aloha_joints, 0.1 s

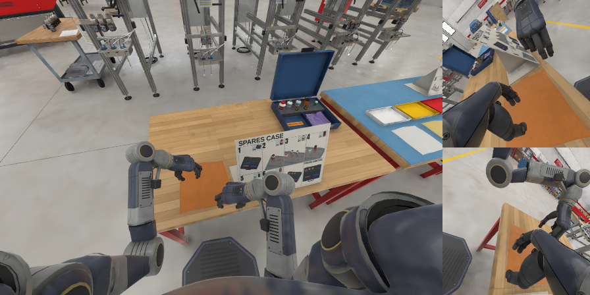R joints 48 -21 -44 128 26 -104 -74, 274 -67 106, 1 5 -100, 27 96 5, 45, tips 15 17 124, 23 77 125, 6 77 125, -10 40 66, -22 39 59. L joints -3 17 2 99 38 -104 -65, 416 84 107, 0 -2 -100, -17 98 -2, 44, tips 14 -17 124, 24 -76 125, 6 -76 125, -10 -40 66, -22 -39 60. Torso joints 635. Base. Head -8 52. Camera 107 -10 690, 61 -9 -79, -14 -99 0
[-0.051, 0.298, 0.036, 1.726, 0.669, -1.818, -1.142, 0.46, 0.014, -0.017, 0.124, 0.024, -0.076, 0.125, 0.006, -0.076, 0.125, -0.010, -0.040, 0.066, -0.022, -0.039, 0.060, 0.838, -0.375, -0.761, 2.228, 0.446, -1.810, -1.286, 0.46, 0.015, 0.017, 0.124, 0.023, 0.077, 0.125, 0.006, 0.077, 0.125, -0.010, 0.040, 0.066, -0.022, 0.039, 0.059, 0.635, 0.000, 0.000, 0.000, -0.139, 0.907]

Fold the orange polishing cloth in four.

[-0.063, 0.367, 0.022, 1.617, 0.658, -1.782, -1.173, 0.46, 0.015, -0.017, 0.124, 0.024, -0.076, 0.125, 0.006, -0.076, 0.125, -0.010, -0.040, 0.066, -0.021, -0.039, 0.059, 0.845, -0.356, -0.857, 2.185, 0.410, -1.764, -1.238, 0.47, 0.015, 0.017, 0.124, 0.023, 0.077, 0.125, 0.006, 0.077, 0.125, -0.010, 0.040, 0.065, -0.021, 0.040, 0.058, 0.636, 0.000, 0.000, 0.000, -0.141, 0.906]
